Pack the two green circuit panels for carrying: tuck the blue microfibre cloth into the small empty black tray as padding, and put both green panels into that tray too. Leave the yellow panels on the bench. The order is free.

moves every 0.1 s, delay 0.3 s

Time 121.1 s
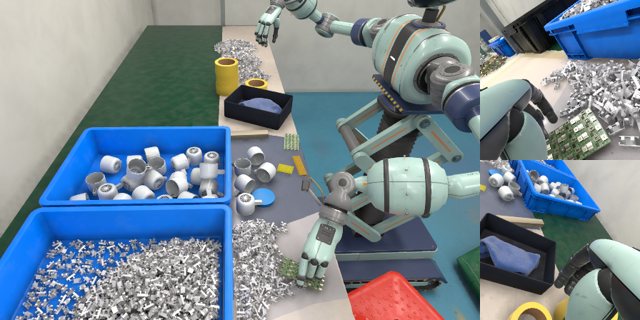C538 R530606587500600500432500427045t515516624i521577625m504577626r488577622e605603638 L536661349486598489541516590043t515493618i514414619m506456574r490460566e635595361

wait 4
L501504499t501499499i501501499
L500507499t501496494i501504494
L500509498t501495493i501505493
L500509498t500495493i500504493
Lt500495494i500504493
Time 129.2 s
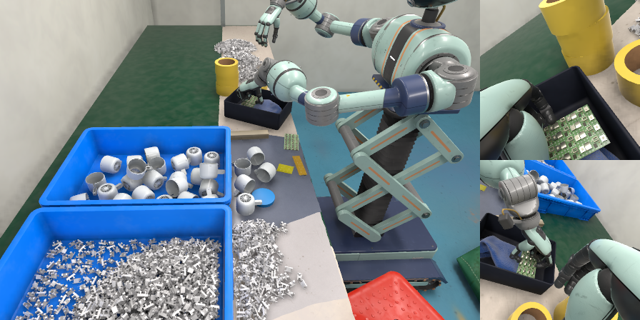C538 R530606587500600500432500427045t515516624i521577625m504577626r488577622e605603638 L509657545506599512591500459030t516484608i516423608m506455564r490457556e562608452

Li500496502
Lt500504501
Lt500504501
L502487499
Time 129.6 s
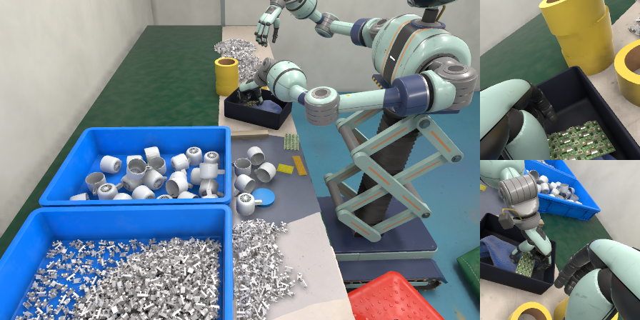C538 R530606587500600500432500427045t515516624i521577625m504577626r488577622e605603638 L509657545506599512591500459040t515490618i515414619m506457573r490459565e562608452

L502466499
L502450498t499500500e496475502
L505446496t500499500e496471500
L511454485499498500500t500498500
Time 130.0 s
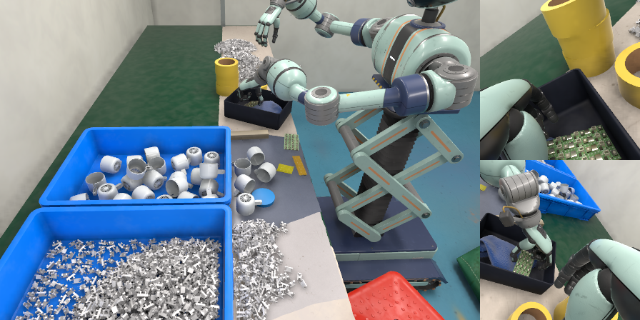C538 R530606587500600500432500427045t515516624i521577625m504577626r488577622e605603638 L509653545506599512591500459044t515494619i515413619m506457574r490460566e562607452

L520469469498496500500
L527484456497495501500
L530493451497494501500
L532498449496494500500
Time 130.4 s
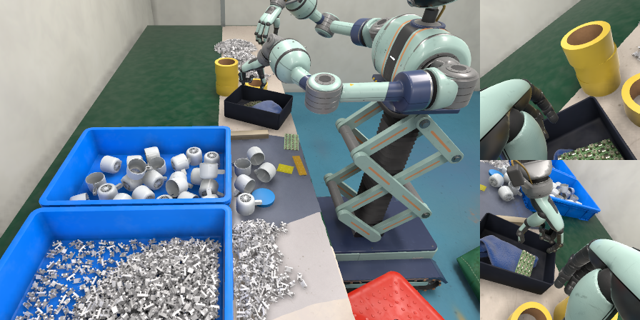C538 R530606588500600500432500427045t515516624i521577625m504577626r488577622e605603638 L511634541505599512592500461043t515493619i515413619m506457574r490460566e560596449

L532500449496494500500e508500457
L532501449496494500500e511501456
Re490504494 L531501449496494500500e512501458
L531501450496494500500e515502459
